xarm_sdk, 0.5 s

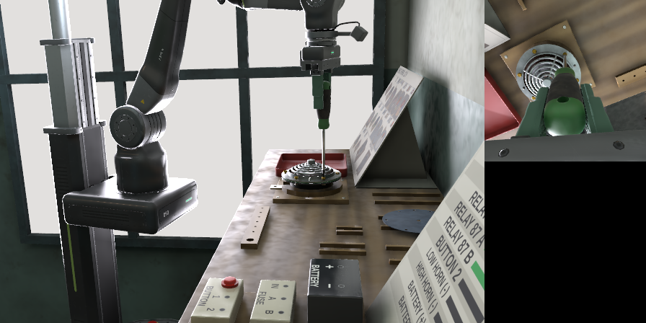R 602 -95 225, 0 0 -100, -13 -99 0, 31. Base. Camera 893 -1253 378, -38 90 -23, 93 38 -4
arm.set_servo_cartesian([602.3, -95.4, 224.8, -180.0, -0.2, -7.5])
arm.set_gripper_position(243)
base.move(0.0, 0.0, 0.0)

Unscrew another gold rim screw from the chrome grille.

arm.set_servo_cartesian([603.2, -98.5, 221.2, -180.0, 0.2, 55.7])
arm.set_gripper_position(165)
base.move(0.1, -0.1, 0.0)
